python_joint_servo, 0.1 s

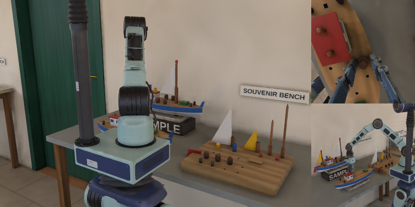R joints -36 42 5 92 -5 46 -47, 448 348 74, 1 0 -100, 100 1 1, 38. Torso joints 445. Base. Camera -812 -680 609, 79 55 -26, 57 -82 -1
arm.servo_j([-0.633, 0.728, 0.089, 1.602, -0.086, 0.811, -0.821])
arm.gripper.move(0.038)
torso.move(0.445)
base.move(0.000, 0.000, 0.000)

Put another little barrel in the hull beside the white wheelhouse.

arm.servo_j([-0.633, 0.719, 0.090, 1.602, -0.086, 0.820, -0.821])
